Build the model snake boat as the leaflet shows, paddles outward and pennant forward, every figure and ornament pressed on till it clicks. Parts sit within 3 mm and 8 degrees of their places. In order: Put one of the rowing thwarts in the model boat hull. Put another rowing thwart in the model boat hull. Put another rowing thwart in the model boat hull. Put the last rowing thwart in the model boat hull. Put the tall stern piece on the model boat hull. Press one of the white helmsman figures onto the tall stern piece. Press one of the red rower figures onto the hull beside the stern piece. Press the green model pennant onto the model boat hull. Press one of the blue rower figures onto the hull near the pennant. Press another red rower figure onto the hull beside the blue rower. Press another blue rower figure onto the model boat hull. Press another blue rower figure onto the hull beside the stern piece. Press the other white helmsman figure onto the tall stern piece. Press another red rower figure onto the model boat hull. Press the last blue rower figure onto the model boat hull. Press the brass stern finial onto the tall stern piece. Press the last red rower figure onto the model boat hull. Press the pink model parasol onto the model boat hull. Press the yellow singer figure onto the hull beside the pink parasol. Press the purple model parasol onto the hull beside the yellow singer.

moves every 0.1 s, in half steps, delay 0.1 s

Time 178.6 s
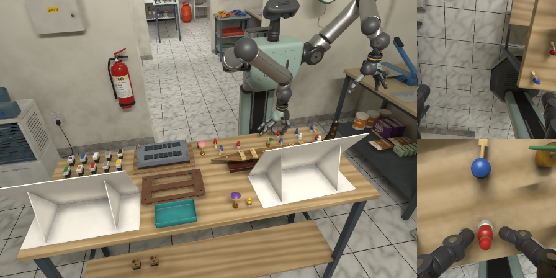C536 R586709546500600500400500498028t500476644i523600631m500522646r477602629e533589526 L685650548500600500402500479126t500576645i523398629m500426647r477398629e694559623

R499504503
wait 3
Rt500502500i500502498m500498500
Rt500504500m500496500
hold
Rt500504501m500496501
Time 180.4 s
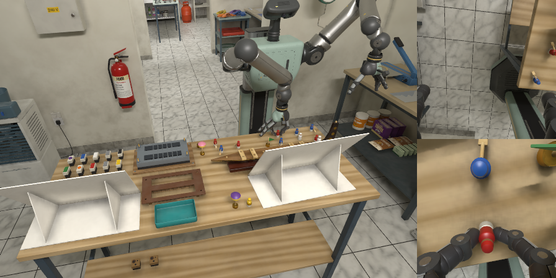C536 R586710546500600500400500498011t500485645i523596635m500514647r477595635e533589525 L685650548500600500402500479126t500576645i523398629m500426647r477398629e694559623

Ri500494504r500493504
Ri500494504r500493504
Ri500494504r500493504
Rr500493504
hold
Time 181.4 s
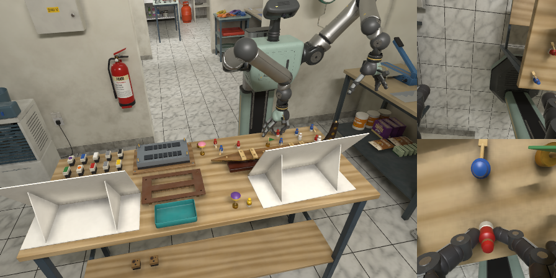C536 R586708546500600500400500498011t500485645i523584642m500514647r477578644e532587526 L685650548500600500402500479126t500576645i523398629m500426647r477398629e694559623

R497452503i500495502
R496448502i500495502
R498448501
R502450495500498500500e482466520
R505452487500494500500
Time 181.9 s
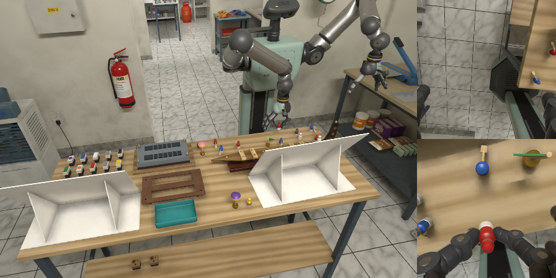C536 R586695546500600499400500497011t500485645i523578645m500514647r477578645e526578531 L685650548500600500402500479126t500576645i523398629m500426647r477398629e695559623

R513456475501494502500
R519460462501494502500
R524466453501492502500
R525472451499492503500
R525480451499492503500
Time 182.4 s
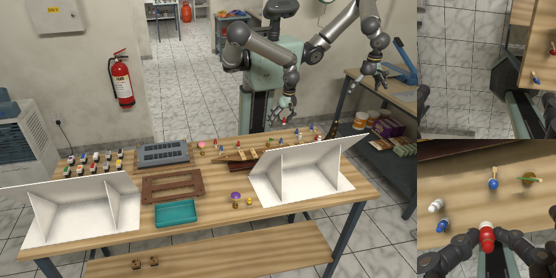C536 R591684536499600500400499491011t500485645i523578645m500514647r477578645e527574534 L685650548500600500402500479126t500576645i523398629m500426647r477398629e695559623

R523488451498492501500
R524496449500492500500e530502500
R526502444500492500500
R531502439498492501500
R531502439498494501500
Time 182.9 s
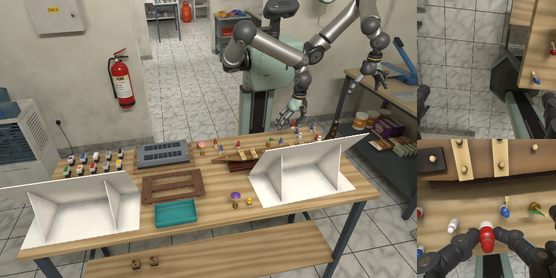C536 R599682521497600500401497483011t500485645i523578645m500514647r477578645e536575534 L685650548500600500402500479126t500576645i523398629m500426647r477398629e695559623

R527504445499494503500
R523504451499492503500
R518506465
R510510483499498498500
R501518493
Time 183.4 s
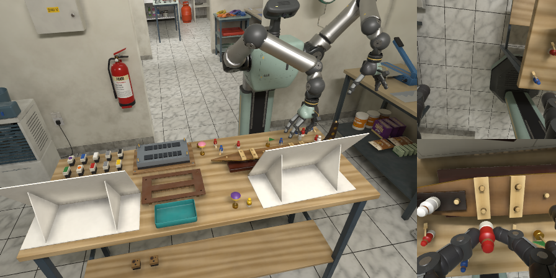C536 R606684508495600499403495478011t500485645i523578645m500514647r477578645e545579533 L685650548500600500402500479126t500576645i523398629m500426647r477398629e695559623

R497526499
R498528501
R497522503
R496510502
R496504502
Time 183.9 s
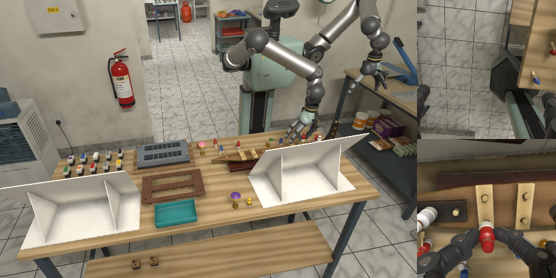C536 R607690508496600499403496478011t500485645i523578645m500514647r477578645e545582531 L685650548500600500402500479126t500576645i523398629m500426647r477398629e695559623

hold
hold
hold
R498500501498500501500t500523489m500465479
Rt500524488m500463477
R498502501
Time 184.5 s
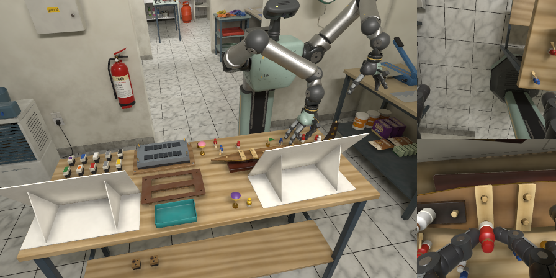C536 R607691508496600498403495478011t500485645i523578645m500514647r477578645e546582531 L685650548500600500402500479126t500576645i523398629m500426647r477398629e695559623

hold
R496502502
R496502502
R497504503
R499504503
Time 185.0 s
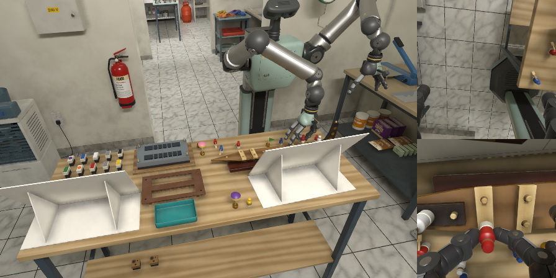C536 R606692508495600498403495478011t500485645i523578645m500514647r477578645e546583531 L685650548500600500402500479126t500576645i523398629m500426647r477398629e695559623

R498504501
R498504501
R496504502
R496504502
R496506502
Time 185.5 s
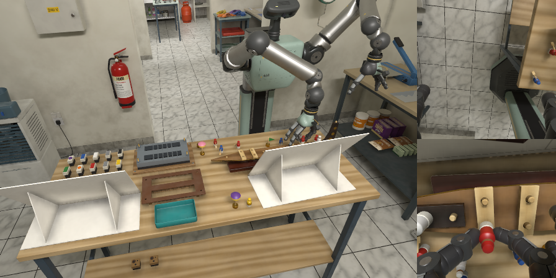C536 R607693508496600498403495478011t500485645i523578645m500514647r477578645e546584531 L685650548500600500402500479126t500576645i523398629m500426647r477398629e695559623

R496508502
R496510502
R496512502501500502500
hold
R496512502
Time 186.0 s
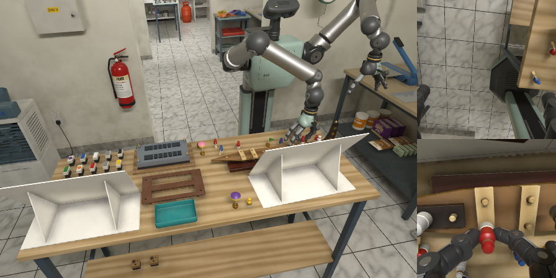C536 R607694508495600498403495478011t500486644i523578645m500514646r477578645e547584531 L685650548500600500402500479126t500576645i523398629m500426647r477398629e695559623

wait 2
R496508502
R496504502
R496502502
R496500502
R496498502
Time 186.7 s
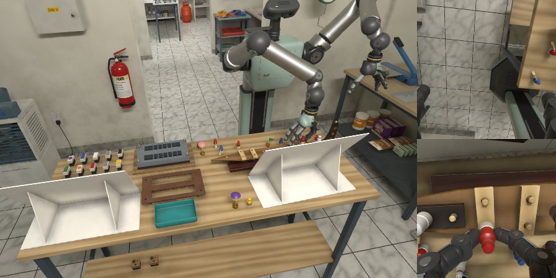C536 R607693508495600499403495478011t500485644i523578645m500514646r477578645e547584531 L685650548500600500402500479126t500576645i523398629m500426647r477398629e695559623

R496496502
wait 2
Rt500512495m500480491
Rt500501500m500499500
Rt500499500m500501500
hold
Rt500500499m500500499
Rt500500499i500502499m500501499r500502499
Rt500496499i500503499m500505499r500503499
Rt500493500i500512494m500507500r500512494
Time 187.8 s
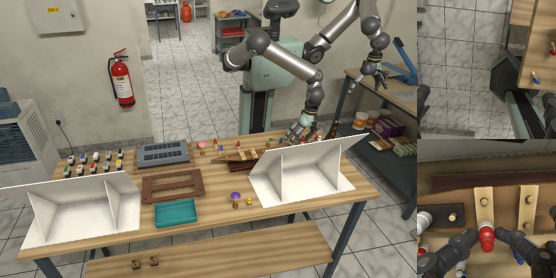C536 R606693508495600499403495478017t500482645i523578645m500516646r477578644e547584531 L685650548500600500402500479126t500576645i523398629m500426647r477398629e695559623

Rt500492500i500514492m500505500r500514492
Rt500496500i500514492r500516490
Rt500499500i500513491r500514490
Ri500510492r500510492
Rr500506495
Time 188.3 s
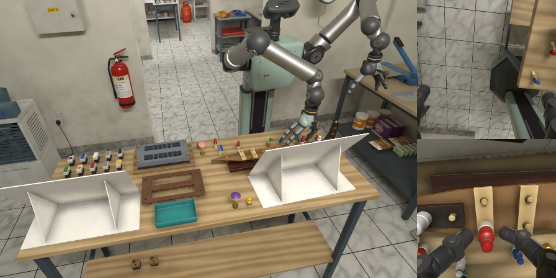C536 R606693508495600499403495478028t500476645i523597634m500522646r477598633e547584531 L685650548500600500402500479126t500576645i523398629m500426647r477398629e695559623

hold
Ri500505495r500502499
hold
hold
R498496501
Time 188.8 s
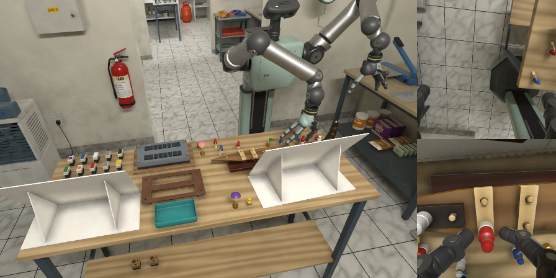C536 R606693508495600499403495478028t500476645i523598634m500522646r477603629e547584531 L685650548500600500402500479126t500576645i523398629m500426647r477398629e695559623

R496490502
R497482503
R497476503
R498470501
R498466501
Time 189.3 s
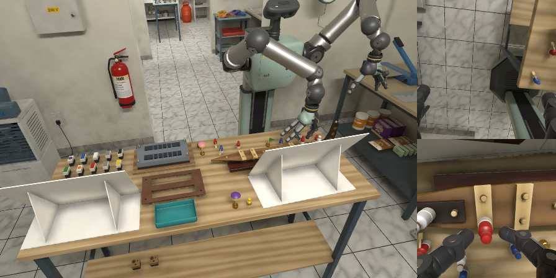C536 R606688508495600498403494478028t500476645i523598633m500522646r477603629e546581532 L685650548500600500402500479126t500576645i523398629m500426647r477398629e695559623

R498466501
R496470502
R496478502
R497486503
R492490506
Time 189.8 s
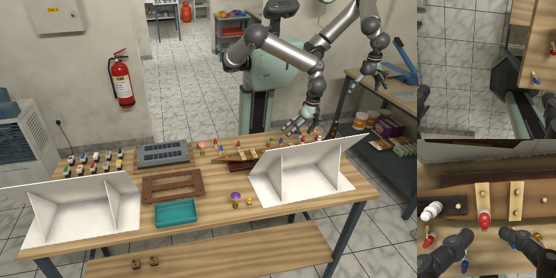C536 R606682508495600498403495478028t500476645i523598633m500522646r477603629e545577534 L685650548500600500402500479126t500576645i523398629m500426647r477398629e695559623

R484492509
R477492514500502500500
R472492516499508498500e477488503
R466494518499520498500
R463496522500532500500t500498500m500503500
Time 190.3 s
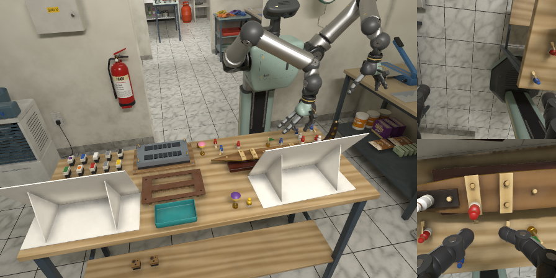C536 R600680511495600498401495485028t500476645i523598633m500522646r477603629e538575535 L685650548500600500402500479126t500576645i523398629m500426647r477398629e695559623

R463498522498538501500
R463498520498538501500
R464498517500538500500m500501500
R468498517499538498500
R467500516499538498500
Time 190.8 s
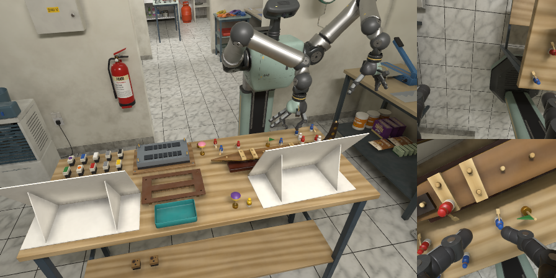C536 R591680516495600499402496522032t500474645i523598633m500525646r477603629e527575533 L685650548500600500402500479126t500576645i523398629m500426647r477398629e695559623

R467502516499538498500
R469504515500538500500
R467506516500538500500
R465508515499538498500
R465508515499538498500e468506500
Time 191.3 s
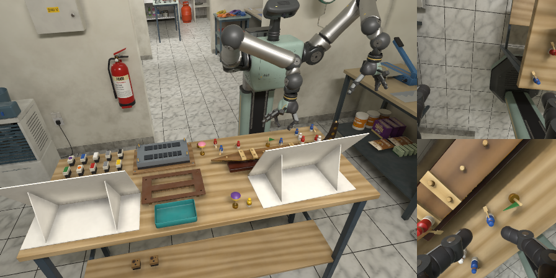C536 R583681519496600500417497555032t500474645i523598633m500525646r477603629e517578532 L685650548500600500402500479126t500576645i523398629m500426647r477398629e695559623

R467510516499536498500
R471510514497536499500
R470512512500538500500
R472514511499538498500
R474516511499538498500
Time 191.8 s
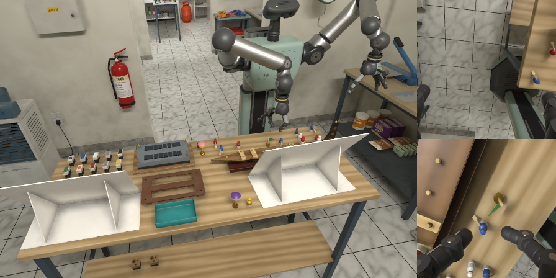C536 R575685522498600500441499581032t500474645i523598633m500525646r477603629e509581531 L685650548500600500402500479126t500576645i523398629m500426647r477398629e695559623

R477516512499538498500
R482516509499538498500
R486516508499536498500
R490520506499536498500
R490524506499532498500e495514493
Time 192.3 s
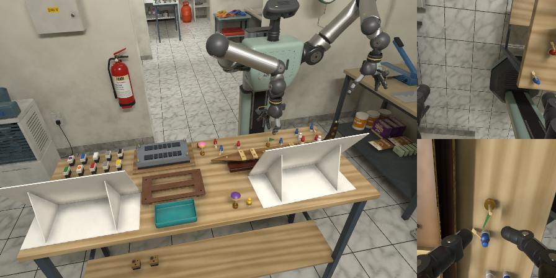C536 R571690524500600500474500596032t500474645i523598633m500525646r477603629e504586530 L685650548500600500402500479126t500576645i523398629m500426647r477398629e695559623

R492526506499518498500
R493528503500508500500
R495526504
R495520504
R497512503
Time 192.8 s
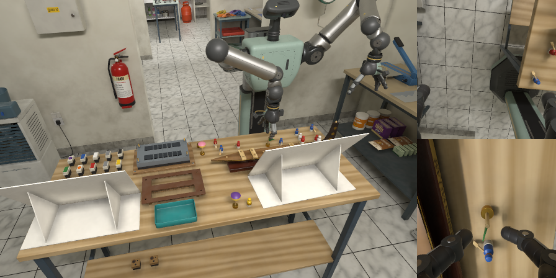C536 R569697525500600500482500598032t500474645i523598633m500525646r477603629e504590527 L685650548500600500402500479126t500576645i523398629m500426647r477398629e695559623

R499508503
hold
hold
hold
R494504502500498500500
R495508504
